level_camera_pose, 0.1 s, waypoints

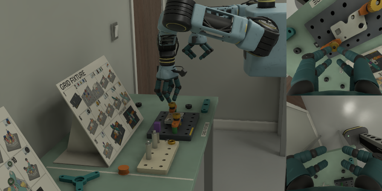R 240 446 1933, 0 100 0, 87 0 -49, 30, tips 19 -23 109, 19 23 109, -19 23 109, -19 -22 109. L 75 500 1540, 0 100 0, -70 0 -71, 12, tips 19 14 131, 19 -14 131, -19 -14 131, -19 14 131. Base. Camera 596, -1 30 95, 100 5 0
R560611733500600500587500451030t500500500i500500500m500500500r500500500 L519625635500600500430500429012t500500500i500500500m500500500r500500500 B500500500

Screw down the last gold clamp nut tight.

R560611733500600500588500452030m500499499 L518625635500600500433500425012i500499500
